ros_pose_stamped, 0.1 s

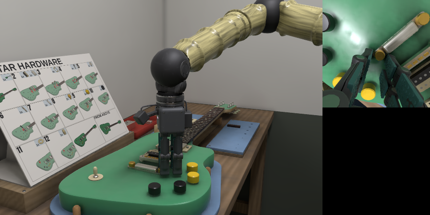R 677 -91 67, 0 0 -100, 43 -91 0, 25. Base. Camera 469 568 379, 32 -92 -24, -94 -33 0
pose: {position: {x: 0.6771, y: -0.0910, z: 0.0674}, orientation: {x: -0.976, y: -0.218, z: 0.001, w: 0.000}}
gripper: {position: 0.0247}
base: {forward: 0.0000, left: 0.0000, turn_left: 0.000}

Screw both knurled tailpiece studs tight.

pose: {position: {x: 0.6764, y: -0.0903, z: 0.0674}, orientation: {x: -0.976, y: -0.218, z: 0.000, w: 0.000}}
gripper: {position: 0.0000}
